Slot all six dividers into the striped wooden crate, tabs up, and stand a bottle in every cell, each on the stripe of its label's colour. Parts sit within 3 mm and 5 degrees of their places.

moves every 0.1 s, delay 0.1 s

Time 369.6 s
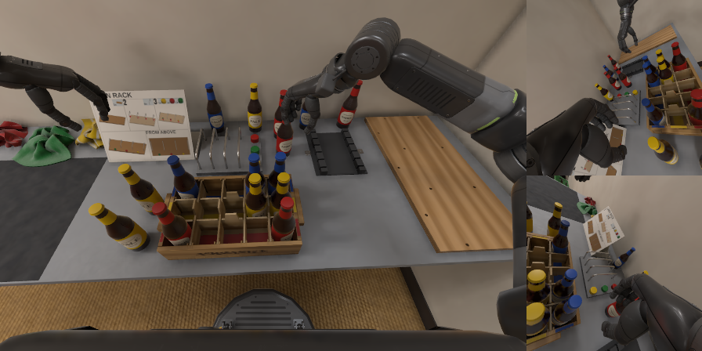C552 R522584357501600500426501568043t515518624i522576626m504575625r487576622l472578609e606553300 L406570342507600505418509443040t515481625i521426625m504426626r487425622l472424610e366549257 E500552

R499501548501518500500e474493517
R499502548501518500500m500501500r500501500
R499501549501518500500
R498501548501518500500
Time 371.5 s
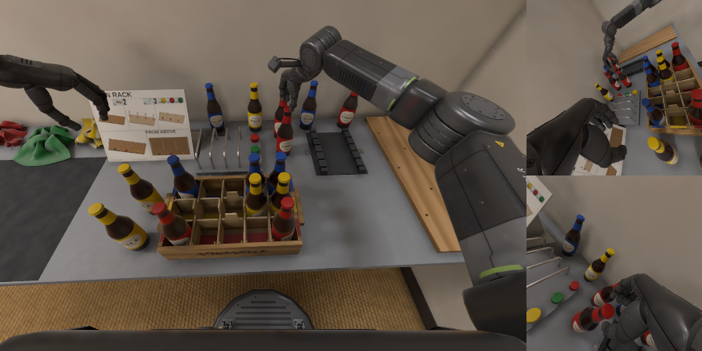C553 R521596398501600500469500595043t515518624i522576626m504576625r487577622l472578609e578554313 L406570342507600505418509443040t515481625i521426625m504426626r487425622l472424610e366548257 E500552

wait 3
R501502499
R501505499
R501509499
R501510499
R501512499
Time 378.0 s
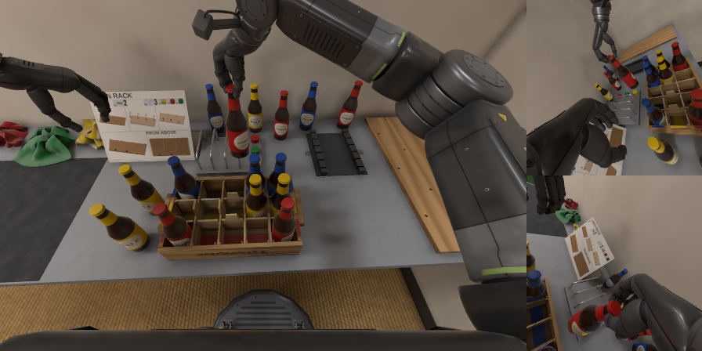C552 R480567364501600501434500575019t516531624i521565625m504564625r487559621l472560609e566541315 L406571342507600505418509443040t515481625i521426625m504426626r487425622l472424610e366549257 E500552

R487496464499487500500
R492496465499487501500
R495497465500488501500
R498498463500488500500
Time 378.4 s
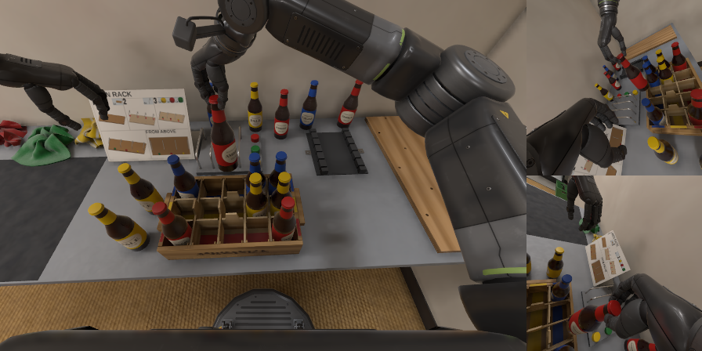C553 R474565350501600500422501563019t516531624i521565625m504564626r487559621l472560609e566540315 L406569342507600505418509443040t515481625i521426625m504426626r487425622l472424610e366548257 E500552

R500497461500487500500
R501497461500487500500
R502497462499487500500e506500499
R502498462499487500500
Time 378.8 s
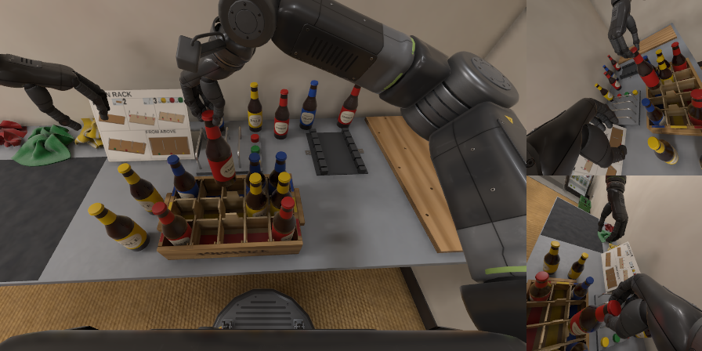C553 R473566337501600501413500550019t516531624i521565625m504564626r487559621l472560609e569542315 L406570342507600505418509443040t515481625i521426625m504426626r487425622l472424610e366548257 E500552

R502497462499487500500
R502499461500487500500
R502497463500487500500
R505498465500487500500
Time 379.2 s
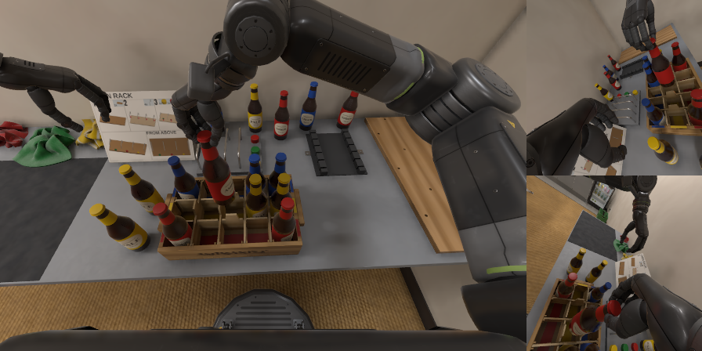C552 R473567321501600501405500532019t516531624i521565625m504564626r487559621l472560609e571543315 L406571342507600505418509443040t515481625i521426625m504426626r487425622l472424610e366549257 E500552

R510498469500488500500
R519498473500488500500
R528499477501488501500
R538499485502488502500
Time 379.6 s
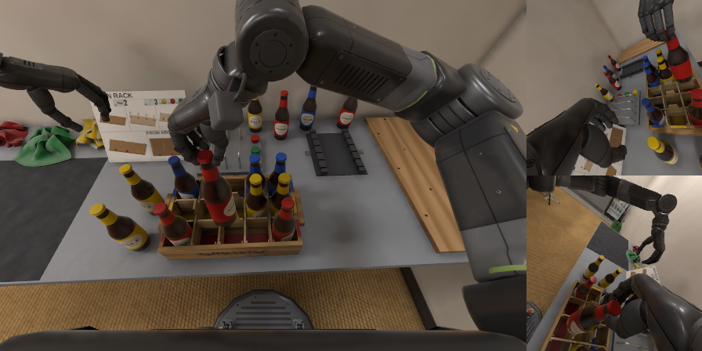C552 R476567310500600502402500518019t516531624i521565625m504564626r487559621l472560609e574545314 L406571342507600505418509443040t515481625i521426625m504426626r487425622l472424610e366549257 E500552

R545501492503489503500e543514487
R543502497502491503500
R536505499502493502500
R521507500501495501500
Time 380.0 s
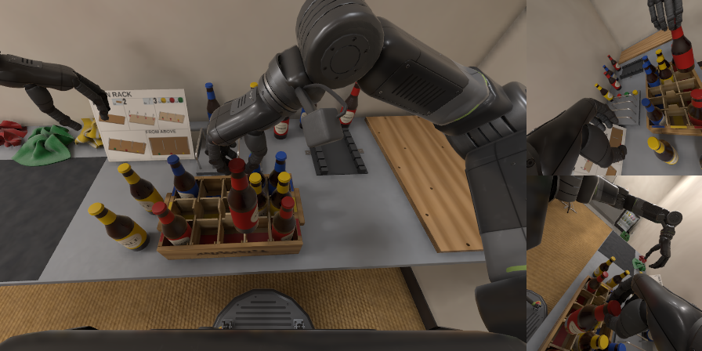C553 R492567305496600505400496501019t516531624i521565625m504564626r487559621l472560609e590550309 L406569342507600505418509443040t515481625i521426625m504426626r487425622l472424610e366548257 E500552

R509509500
R502508499
R501506498
hold
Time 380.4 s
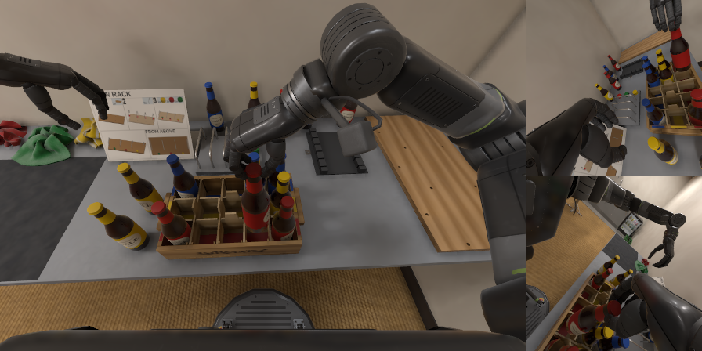C553 R497571306495600506400495496019t516531624i521565625m504564626r487559621l472560609e595554306 L406569342507600505418509443040t515481625i521426625m504426626r487425622l472424610e366548257 E500552

hold
hold
hold
hold
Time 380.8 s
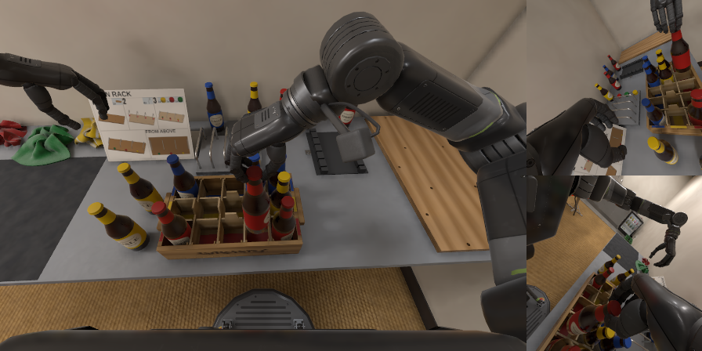C553 R497572305495600505400495496019t516531624i521565625m504564626r487559621l472560609e595555306 L406569342507600505418509443040t515481625i521426625m504426626r487425622l472424610e366548257 E500552

hold
hold
hold
hold
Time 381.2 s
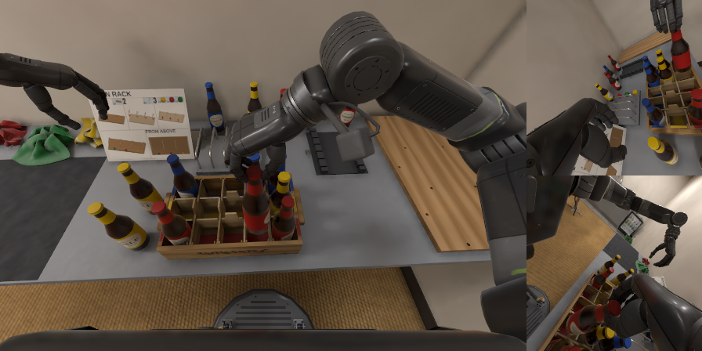C553 R497572305495600505400496496019t516531624i521565625m504564626r487559621l472560609e595555306 L406569342507600505418509443040t515481625i521426625m504426626r487425622l472424610e366548257 E500552

hold
R501499499
R501501499
R501503499
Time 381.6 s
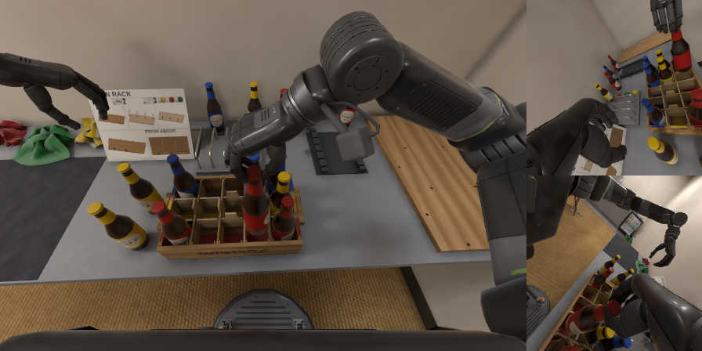C553 R497572305495600505400496496019t516531624i521565625m504564626r487559621l472560609e595555306 L406569342507600505418509443040t515481625i521426625m504426626r487425622l472424610e366548257 E500552

R501504499
R501504500
R501504500
R501504499
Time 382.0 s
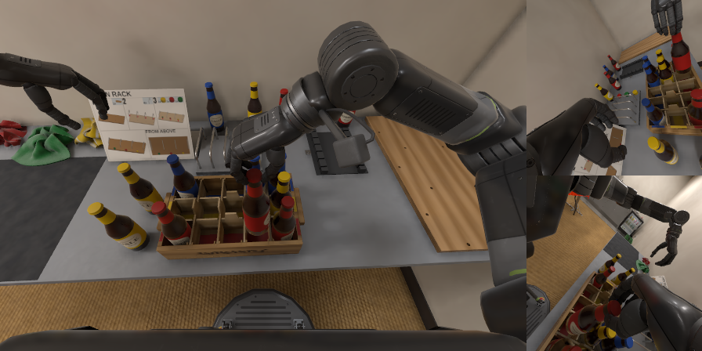C553 R497574306495600505400496496019t516531624i521565625m504564626r487559621l472560609e595556306 L406569342507600505418509443040t515481625i521426625m504426626r487425622l472424610e366548257 E500552

R502504499
R502503499
R501503499
R500504499
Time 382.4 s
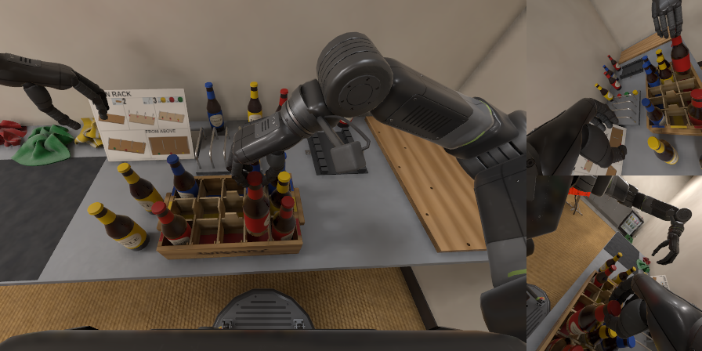C553 R497577306495600505400496496019t516531624i521565625m504564626r487559621l472560609e596558306 L406569342507600505418509443040t515481625i521426625m504426626r487425622l472424610e366548257 E500552

R500504500
R501504500
R501504499
R501504499t501514496i500491498m500492497
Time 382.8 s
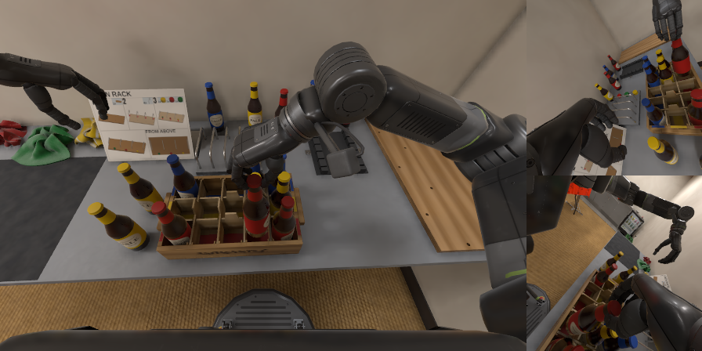C553 R497579306495600505400496496019t516531624i521565625m504564626r487559621l472560609e596559305 L406569342507600505418509443040t515481625i521426625m504426626r487425622l472424610e366548257 E500552

R501504499
R501503499
R501502499
hold
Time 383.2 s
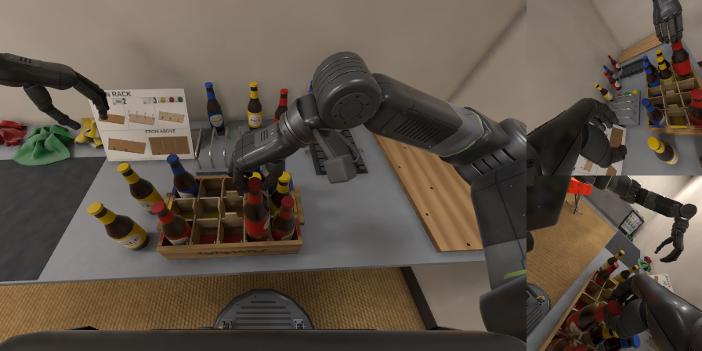C553 R497582306495600505400496496019t516531624i522565626m503563625r487559621l472560609e596561305 L406569342507600505418509443040t515481625i521426625m504426626r487425622l472424610e366548257 E500552

hold
hold
hold
hold
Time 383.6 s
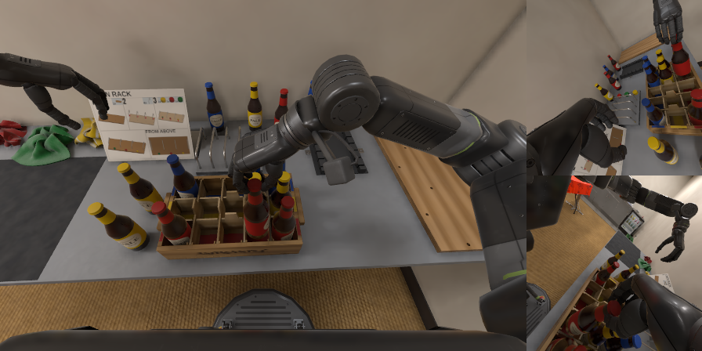C553 R497583306495600505400496496019t516531624i522565626m503563625r487559621l472560609e596561305 L406569342507600505418509443040t515481625i521426625m504426626r487425622l472424610e366548257 E500552

hold
hold
hold
R501498499
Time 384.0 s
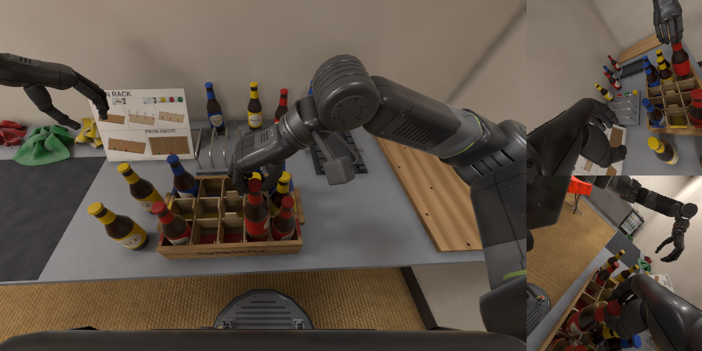C553 R497583306495600505400496496019t516531624i522565626m503563625r487559621l472560609e596561305 L406569342507600505418509443040t515481625i521426625m504426626r487425622l472424610e366548257 E500552

R501500499
R501502498e501499499
R501503498
R501503498
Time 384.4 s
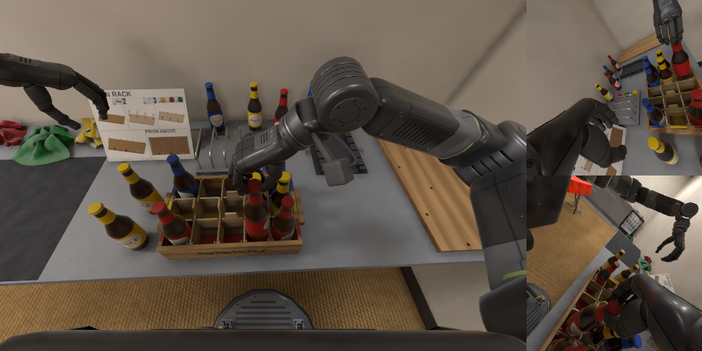C553 R497584306495600505400496496019t516531624i522565626m503563625r487559621l472560609e597562305 L406569342507600505418509443040t515481625i521426625m504426626r487425622l472424610e366548257 E500552

R501504498
R501502499
R501501499
hold
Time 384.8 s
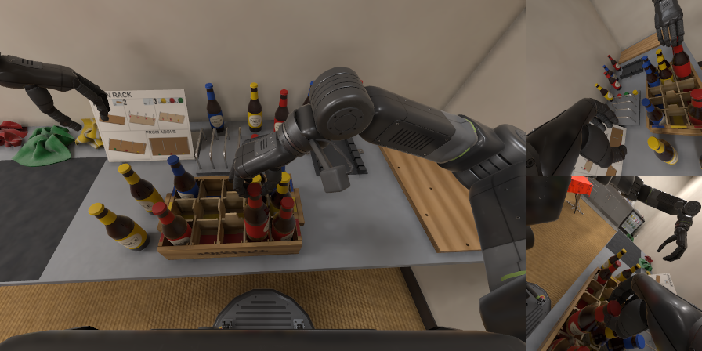C552 R497586306495600505400496496019t516531624i522565626m503563625r487559621l472560609e597563304 L406570342507600505418509443040t515481625i521426625m504426626r487425622l472424610e366548257 E500552

hold
hold
hold
hold
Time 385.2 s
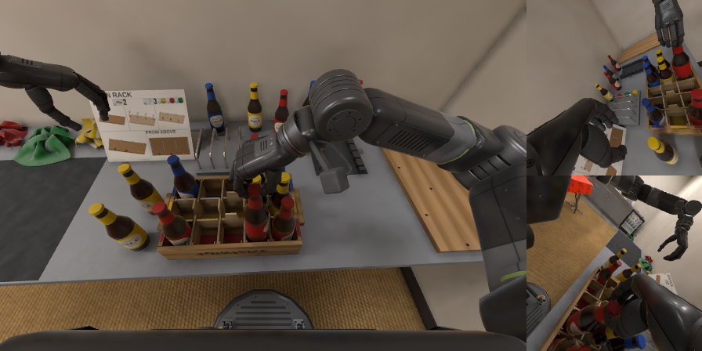C552 R497587306495600505400496496019t516531624i522565626m503563625r487559621l472560609e597563304 L406570342507600505418509443040t515481625i521426625m504426626r487425622l472424610e366548257 E500552

R501497499
hold
hold
R501500499
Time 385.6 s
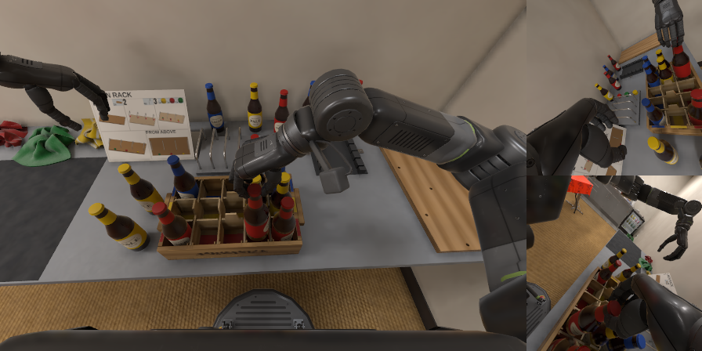C552 R497587306495600505400496496019t516531624i522565626m503563625r487559621l472560609e597563304 L406570342507600505418509443040t515481625i521426625m504426626r487425622l472424610e366548257 E500552

R501503499
R501508498
R502510498
R502511498
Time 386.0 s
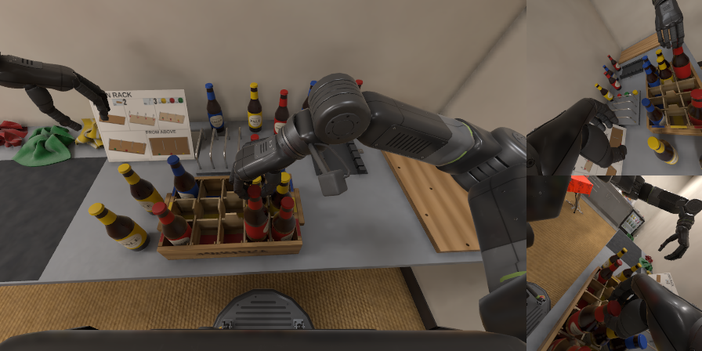C552 R497589306495600506400495496019t516531624i522565626m503563625r487559621l472560609e597565304 L406570342507600505418509443040t515481625i521426625m504426626r487425622l472424610e366548257 E500552

R501511499
R501511499
R501511499
R501511499
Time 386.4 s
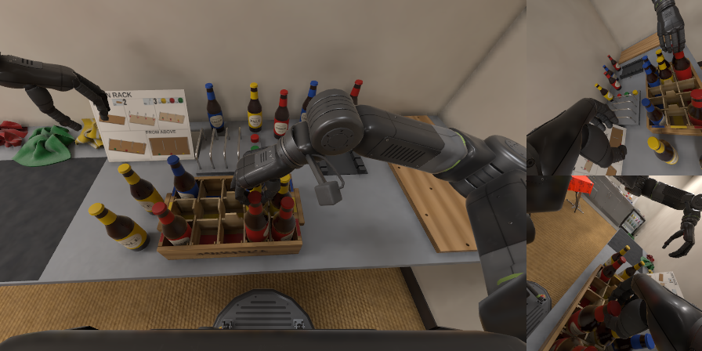C552 R497594306495600505400496496019t516531624i522565626m503563625r487559621l472560609e598568303 L406570342507600505418509443040t515481625i521426625m504426626r487425622l472424610e366548257 E500552

R501510499
R501508499
R501505499
hold
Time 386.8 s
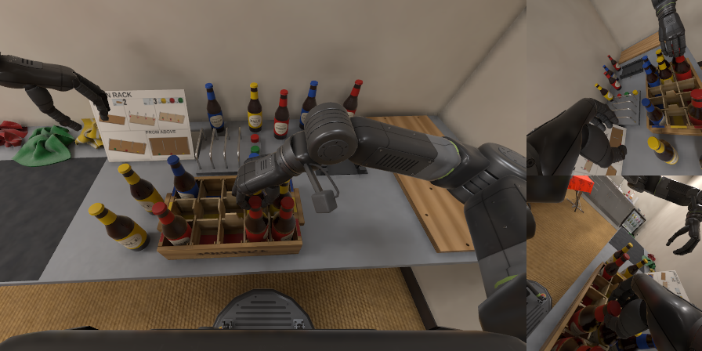C552 R497599306495600505400496496019t516531624i522565626m503563625r487559621l472560609e598571302 L406570342507600505418509443040t515481625i521426625m504426626r487425622l472424610e366548257 E500552

hold
hold
hold
hold
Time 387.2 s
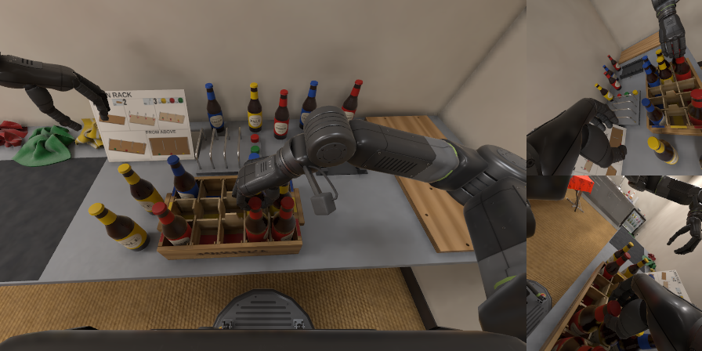C552 R497600306495600505400496496019t516531624i522565626m503563625r487559621l472560609e598571302 L406570342507600505418509443040t515481625i521426625m504426626r487425622l472424610e366548257 E500552

hold
hold
hold
hold
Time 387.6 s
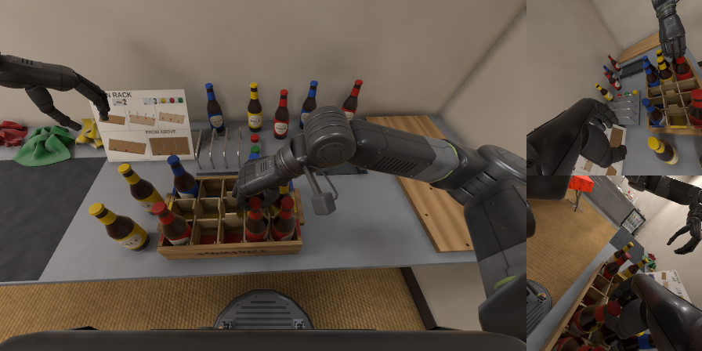C552 R497600306495600505400496496019t516531624i522565626m503563625r487559621l472560609e598571302 L406570342507600505418509443040t515481625i521426625m504426626r487425622l472424610e366548257 E500552

R501498500
hold
R501499499
R501500499
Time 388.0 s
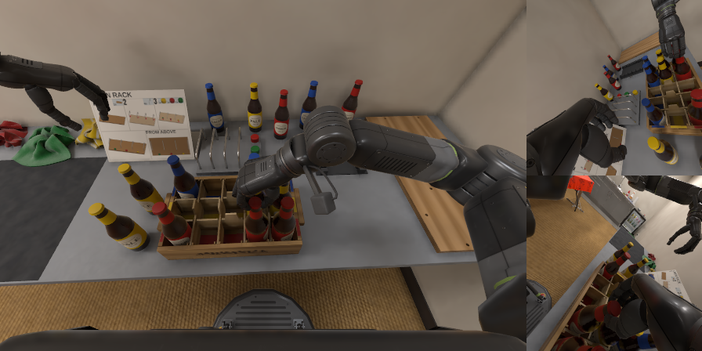C552 R497600307495600505400496496019t516531624i522565626m503563625r487559621l472560609e598571302 L406570342507600505418509443040t515481625i521426625m504426626r487425622l472424610e366548257 E500552

R501500499
R502500498
R502500498
R502499497
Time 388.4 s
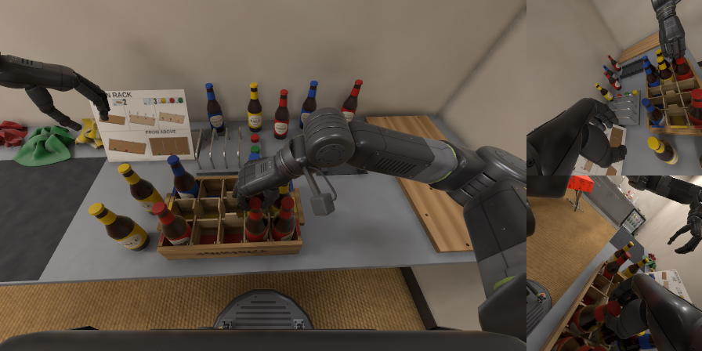C552 R497601307495600505400495496019t516531624i522565626m503563625r487559621l472560609e598572301 L406570342507600505418509443040t515481625i521426625m504426626r487425622l472424610e366548257 E500552

R502499497
hold
hold
hold
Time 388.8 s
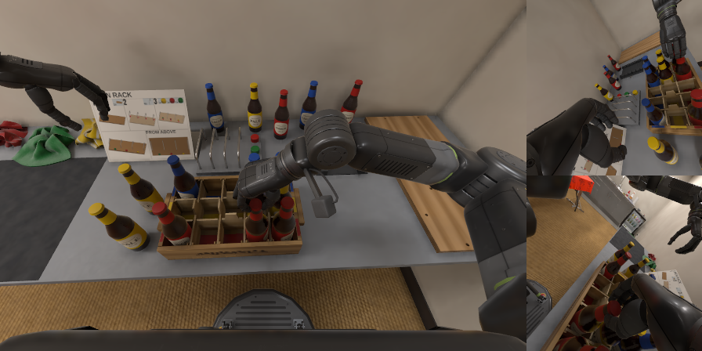C552 R497601306495600506400495496018t516531624i522565626m503563625r487559621l472560609e599572301 L406570342507600505418509443040t515481625i521426625m504426626r487425622l472424610e366548257 E500552

R501501499t500507499i499495499m500497499
Rt500499500i500499500m500499500
Ri500501500m500501500r500501500l500501500
Rt500499500i500502500m500502500r500502500l500502500
Rt500499500i500503500m500503500r500503500l500503500
Rt500498500i500503500m500503500r500504500l500504500
Rt500491500i500508500m501509500r500509500l500512500
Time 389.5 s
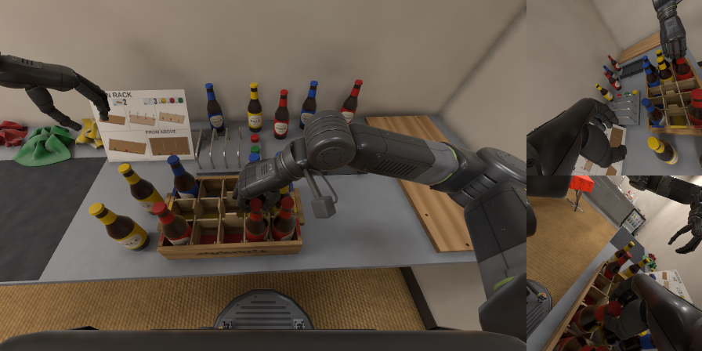C552 R497602306495600505400495496023t516528624i522567626m503565626r487561621l472562609e599572301 L406570342507600505418509443040t515481625i521426625m504426626r487425622l472424610e366548257 E500552

Rt500491500m501510500r500510500l499514500
Rm501507500r500510500l501511500
Rr500507500l500506500
hold
